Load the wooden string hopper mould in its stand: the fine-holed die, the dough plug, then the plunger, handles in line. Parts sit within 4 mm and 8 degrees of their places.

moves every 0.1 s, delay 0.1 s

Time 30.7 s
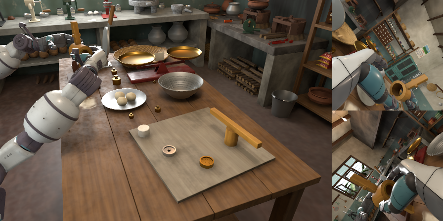C532 R414588511431500572572499569063t522516653i530598654m506600654e350656409 L387588540569500427427500431106t521505653i530379655m506379654e233644534

L504500495t500495500m500505500
L507501491500500499500t500495500i500504500m500505500
L510501487i500504500e504499502
L514501483t500498500i500501500m500501500e504495508
L516501481t500492500i500503500m500503500e506493510
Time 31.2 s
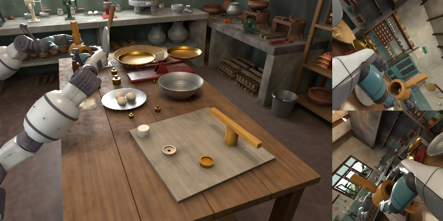C532 R414589511431500572572499569063t522516653i530598654m506600654e350656409 L390589537569500427427500431093t521498653i530385655m506385654e235644534

L517501480500499499500t500499500i500501500m500501500e509495507
L518501481t500502500e513500499
L518500481t500504500
L517500481
L513501484
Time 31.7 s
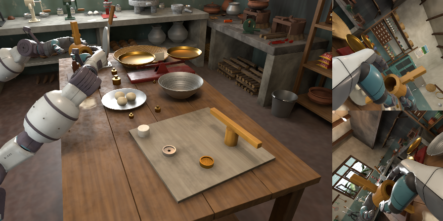C532 R414588511431500572572499569063t522516653i530598654m506600654e350656409 L399589527569499428428501431090t521497653i530387655m506387654e240643535

L510501487500500499500
L507502491
L505501494
L503500497
hold
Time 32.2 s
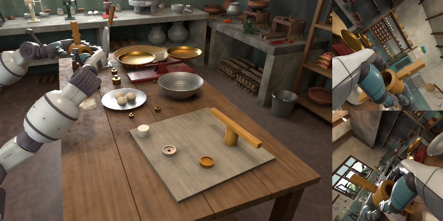C532 R414589511431500572572499569063t522516653i530598654m506600654e350656409 L404589521569498428428502431090t521497653i530387655m506387654e246645530

hold
hold
L500499501t500497500i500502500m500504500
L501498501t500493500i500506500m500507500
Lt500490500i500509500m500510500
Lt500489500i500510500m500510500
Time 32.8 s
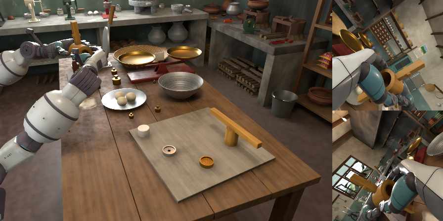C532 R414588511431500572572499569063t522516653i530598654m506600654e350656409 L405589521569498428428502431081t521493653i530391655m506392654e247645530

Lt500490500i500510500m500511500
Lt500490500i500510500m500511500
Lt500501500i500499500m499500500
Lt500489499i500505499m500503499
Lt501477497i500512498m500506498
Lt502469495i500518498m501510498
Li500517498m500510498
